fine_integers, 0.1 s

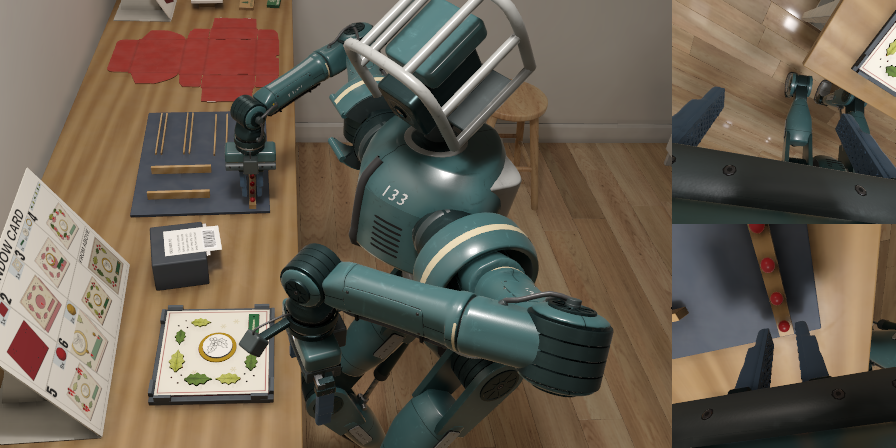R 234 -440 54, 0 0 -100, -97 24 0, 23. L 323 263 259, 0 0 -100, 0 -100 0, 110. Base. Camera 527 853 1084, -28 -71 -65, -94 33 4
23434,-43969,5376,-19306,24741,-5,2300,32334,26262,25929,-31416,-4,3,11000,0,0,0

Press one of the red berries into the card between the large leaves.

23364,-44092,4676,-19416,24653,-4,2300,32317,26262,25909,-31416,-4,-1,11000,-13,-15,1
